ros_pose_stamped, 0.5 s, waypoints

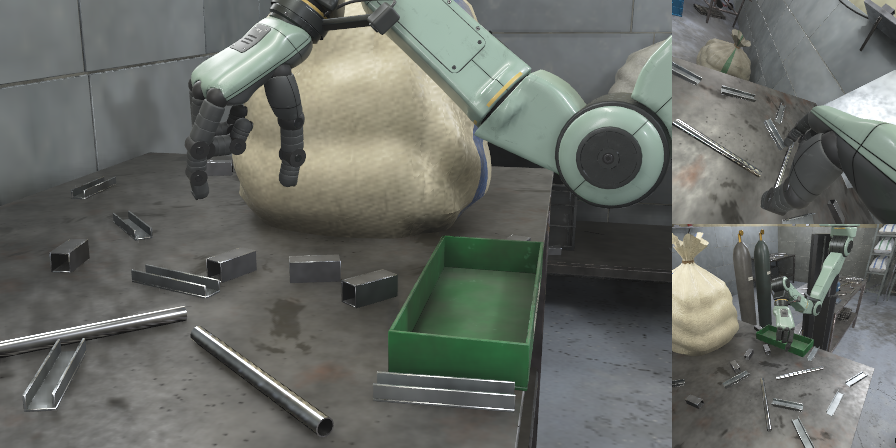R 517 -444 196, 0 -13 -99, 100 3 0, 56, tips 20 3 149, 20 104 150, 8 52 90, -13 48 80. Camera 839 339 373, -47 -84 -26, -87 49 -1
pose: {position: {x: 0.5172, y: -0.4445, z: 0.1958}, orientation: {x: 0.696, y: 0.715, z: -0.045, w: 0.047}}
gripper: {position: 0.0558}
thumb: {thumb_x: 0.0197, thumb_y: 0.0034, thumb_z: 0.1487}
index: {index_x: 0.0200, index_y: 0.1043, index_z: 0.1500}
middle: {middle_x: 0.0079, middle_y: 0.0523, middle_z: 0.0899}
ring: {ring_x: -0.0131, ring_y: 0.0483, ring_z: 0.0798}

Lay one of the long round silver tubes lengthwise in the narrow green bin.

pose: {position: {x: 0.5364, y: -0.3613, z: 0.1143}, orientation: {x: 0.669, y: 0.724, z: -0.123, w: 0.118}}
gripper: {position: 0.0287}
thumb: {thumb_x: 0.0197, thumb_y: 0.0236, thumb_z: 0.1488}
index: {index_x: 0.0200, index_y: 0.0888, index_z: 0.1501}
middle: {middle_x: 0.0077, middle_y: 0.0527, middle_z: 0.0901}
ring: {ring_x: -0.0131, ring_y: 0.0483, ring_z: 0.0803}
